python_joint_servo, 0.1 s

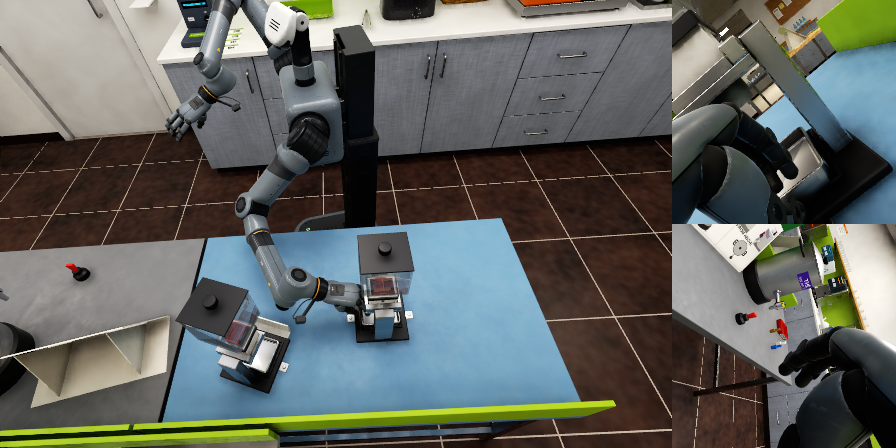R joints 148 69 -119 132 -115 46 -127, 477 -49 1018, 54 -25 -80, 66 72 22, 86, tips 16 -4 124, 28 98 125, 6 98 124, -17 98 121. L joints 50 5 115 102 -106 -63 76, 30 631 776, -40 10 -91, 88 -22 -41, 18, tips 17 -29 123, 25 -65 125, 6 -62 125, -14 -60 120. Torso joints 529. Base. Camera 118 1031 1707, -7 -62 -78, -98 20 -7
right.servo_j([2.584, 1.201, -2.080, 2.310, -1.999, 0.810, -2.215])
right.gripper.move(0.086)
right.move_thumb(0.016, -0.004, 0.124)
right.move_index(0.028, 0.098, 0.125)
right.move_middle(0.006, 0.098, 0.124)
right.move_ring(-0.017, 0.098, 0.121)
left.servo_j([0.881, 0.095, 2.007, 1.777, -1.849, -1.098, 1.319])
left.gripper.move(0.018)
left.move_thumb(0.017, -0.029, 0.123)
left.move_index(0.025, -0.065, 0.125)
left.move_middle(0.006, -0.062, 0.125)
left.move_ring(-0.014, -0.060, 0.120)
torso.move(0.529)
base.move(0.000, 0.000, 0.000)

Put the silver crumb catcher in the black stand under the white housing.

right.move_index(0.028, 0.097, 0.124)
left.servo_j([0.836, 0.045, 1.971, 1.756, -1.931, -1.127, 1.409])
left.gripper.move(0.019)
left.move_index(0.025, -0.065, 0.124)
left.move_middle(0.006, -0.064, 0.125)
left.move_ring(-0.014, -0.064, 0.121)
